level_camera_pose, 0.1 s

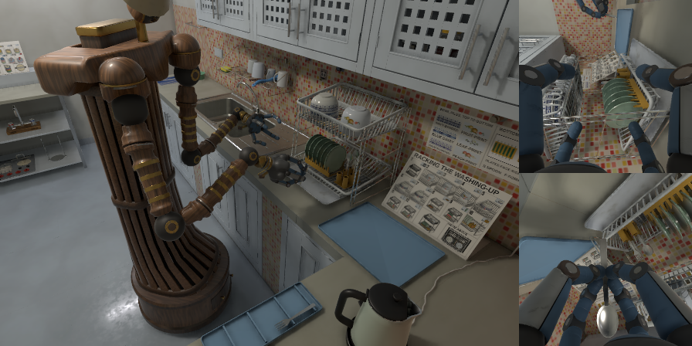R 185 792 1201, 83 51 24, 42 -84 34, 9, tips 0 -13 177, 12 1 177, 2 16 177, -16 -2 178. L 62 770 1615, 68 10 -72, -56 70 -43, 129, tips 0 74 179, 74 0 179, 0 -75 179, -74 0 179. Base. Camera 980, 0 54 84, 100 0 0
R546698550583551524542416534009t500500500i500500500m500500500r500500500 L516693654568510428444570457129t500500500i500500500m500500500r500500500 B500500500

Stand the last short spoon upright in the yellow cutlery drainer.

R555698558582550527534419547005i497500499m498497498r505502498 L516693654568510428444570457130i501500500r499500500
